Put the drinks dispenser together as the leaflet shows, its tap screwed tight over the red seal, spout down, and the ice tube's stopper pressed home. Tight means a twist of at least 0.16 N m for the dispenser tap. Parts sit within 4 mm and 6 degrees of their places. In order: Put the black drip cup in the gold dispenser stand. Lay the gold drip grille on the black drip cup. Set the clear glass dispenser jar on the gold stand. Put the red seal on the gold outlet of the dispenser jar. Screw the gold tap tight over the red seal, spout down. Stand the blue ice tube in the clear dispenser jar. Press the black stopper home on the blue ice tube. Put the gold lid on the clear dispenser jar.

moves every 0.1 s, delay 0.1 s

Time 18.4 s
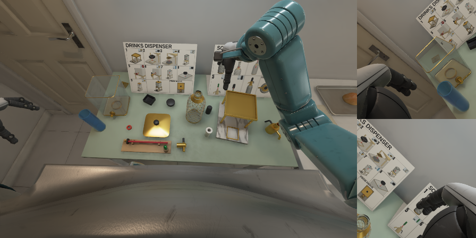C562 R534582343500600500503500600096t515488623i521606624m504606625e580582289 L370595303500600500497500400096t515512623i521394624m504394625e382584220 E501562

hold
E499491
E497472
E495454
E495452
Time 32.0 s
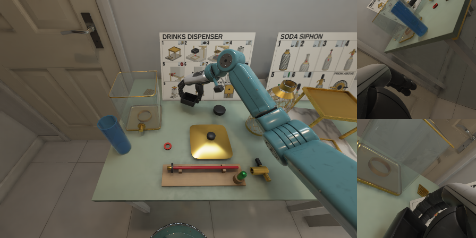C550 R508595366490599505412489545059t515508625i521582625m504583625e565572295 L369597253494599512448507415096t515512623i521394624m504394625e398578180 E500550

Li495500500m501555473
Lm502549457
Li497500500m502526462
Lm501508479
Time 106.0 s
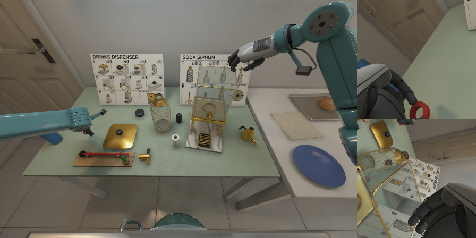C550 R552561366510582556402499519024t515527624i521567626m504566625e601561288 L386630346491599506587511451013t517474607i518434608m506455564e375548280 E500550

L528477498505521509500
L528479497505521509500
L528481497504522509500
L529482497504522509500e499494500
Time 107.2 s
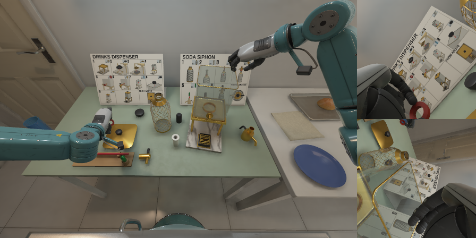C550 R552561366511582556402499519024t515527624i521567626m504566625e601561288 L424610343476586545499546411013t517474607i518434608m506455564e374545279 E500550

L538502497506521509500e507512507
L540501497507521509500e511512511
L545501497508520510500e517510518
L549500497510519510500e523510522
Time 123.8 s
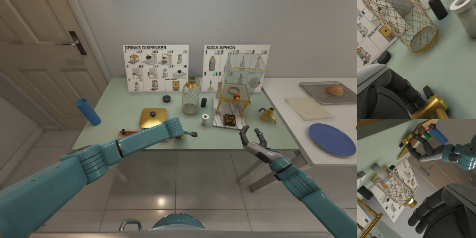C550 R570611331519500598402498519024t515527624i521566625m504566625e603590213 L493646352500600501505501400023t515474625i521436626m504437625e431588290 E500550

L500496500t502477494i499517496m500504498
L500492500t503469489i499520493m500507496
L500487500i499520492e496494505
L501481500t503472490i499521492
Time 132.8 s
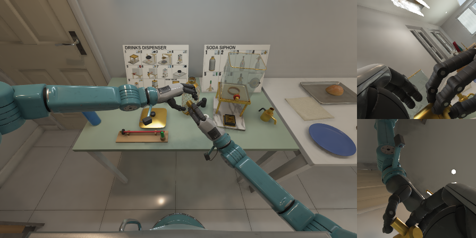C550 R510591342458499591455413478016t515529624i523558625m504562625e582606246 L505588349563575519432566468046t515484625i521422625m504423625e399545301 E500550

R509503502501502495500 L477476493
R518506505501505490500 L472477493
R526510508502508485500 L464484495
R531512510503510482500t504529488i497481491 L457492497
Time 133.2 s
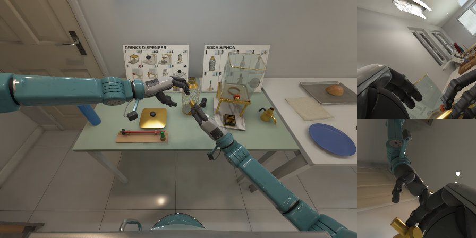C550 R514593343461501592448417479016t515529624i523558625m504562625e585604246 L495578347563575520432566468046t515484625i521422625m504423625e391535296 E500550

R534512511503511481500 L453497500
R535511511503512481500 L453500501
R535512511502512480500 L461501501500500500500e484494483
R534513511502511480500 L471501500e487500486
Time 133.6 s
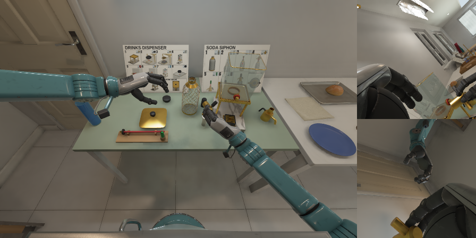C550 R529598348478506597425435487016t515529624i524558625m504562625e593601243 L476576347564575520432566468046t515484625i521422625m504423625e382525288 E500550

R534513511503511481500 L484501500e493500492
R535514511503511481500 Le499499499
R535515511502511481500
R535514511502511481500t505529488m501489495
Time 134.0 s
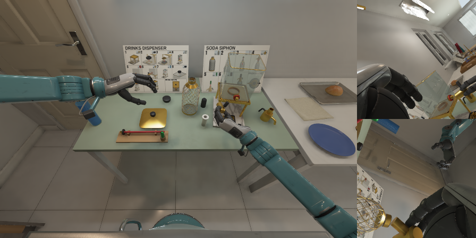C550 R544604353496506600408460499016t515529624i524558625m504562625e598598241 L468576347564574520432566468046t515484625i521422625m504423625e378526285 E500550

R535513511503511481500
R533513512502511481500
R528511517502509485500
R523508521501506489500
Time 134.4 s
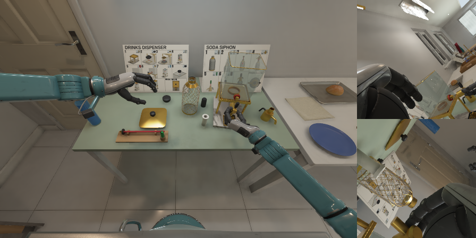C550 R560609357513502599402488513016t516530624i524558625m504562625e600596240 L468576346564575520432566468046t515484625i521422625m504423625e378525284 E500550

R514504519501504494500
R506500514
R500500507
R500500503
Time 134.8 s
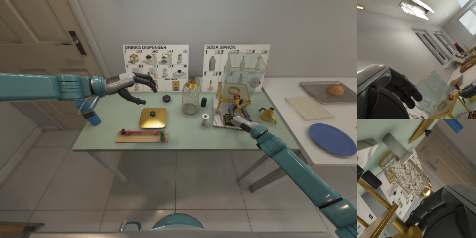C550 R567611365519499598402498519016t516530624i524558625m504562625e599596245 L468576346564575520432566468046t515484625i521422625m504423625e378525284 E500550

R500500500
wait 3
R499500500
hold
hold
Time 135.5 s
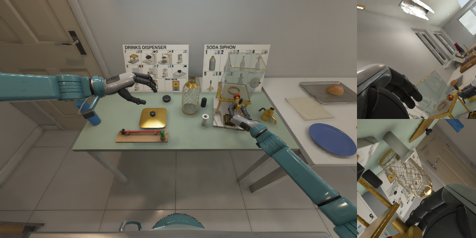C550 R567611365519499598402498519016t516530624i524558625m504562625e599596246 L468576346564575520432566468046t515484625i521422625m504423625e378525284 E500550

Rt505529489i496480491
hold
hold
R500500501500499500500i499481491
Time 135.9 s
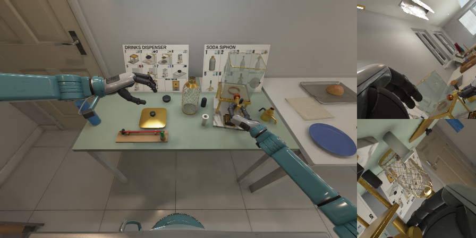C550 R567611365519499598402498519016t517529624i520559625m504561625e599596246 L468576346564575520432566468046t515484625i521422625m504423625e378525284 E500550

R501500503500498498500
R501500504t500523492i501486495m501494498
R501500504500499498500t498521493i502487496m501496498
R500500504t497521493
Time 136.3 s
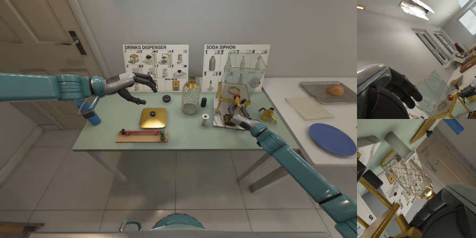C550 R567611366518498598402499518016t520529624i518560625m504560624e600595247 L468576346564575520432566468046t515484625i521422625m504423625e378525284 E500550

R500499505i500485494
R500499505
R501500504t498520493m500493497
R501500504
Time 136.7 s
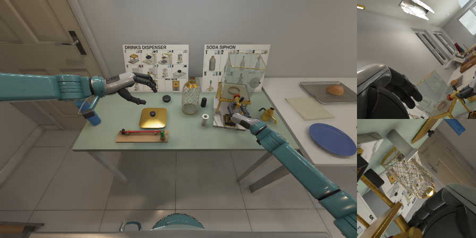C550 R567611368517498599401500517017t518529624i520560625m505562625e600594249 L468576346564575520432566468046t515484625i521422625m504423625e378525284 E500550

R501500504
R501500504
Rt499522493
Rt499525491i500484494m501492497
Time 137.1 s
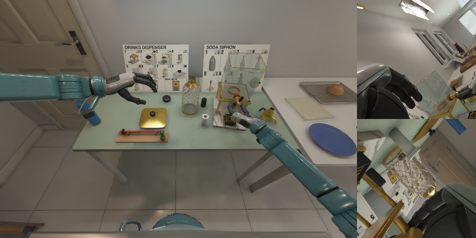C550 R568612370517498599401500517017t517529624i519559625m504562625e600594251 L468576346564575520432566468046t515484625i521422625m504423625e378525284 E500550

Rt499528489i500482492m501491496
Rt500529489i500481492m500490496
Rt499525491i500484494m500492497
Rt500511497i501493498m500497499
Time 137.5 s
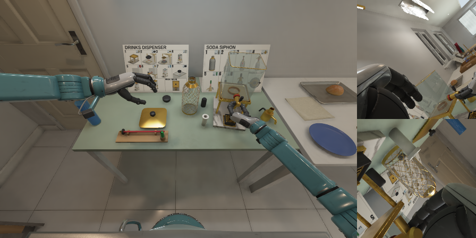C550 R568612370517499599401500517016t517529624i519559625m505562625e600594251 L468576346564575520432566468046t515484625i521422625m504423625e378525284 E500550

Rt501500500i501500500m501500500
Rt500499500i500501500m501501500
Rt499498500i499502500m500502500
Rt499498500i499502500m500502500
Rt499496500i500505500m500505500
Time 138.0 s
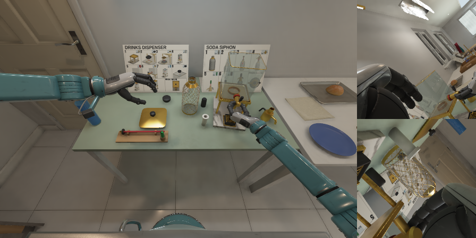C550 R568611370517498599401500517021t518527624i520562625m505563625e600594251 L468576346564575520432566468046t515484625i521422625m504423625e378525284 E500550

Rt499490500i501513499m500510500
Rt499490500i501516499m500512500
Rt499494500i501510500m499508500
Rt499498500
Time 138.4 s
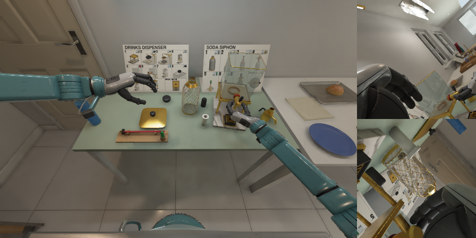C550 R568611370517498599401500517040t516518624i520574625m505573625e600594251 L468576346564575520432566468046t515484625i521422625m504423625e378525284 E500550

hold
Ri501499500m500501500
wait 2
R499500497
R498500492
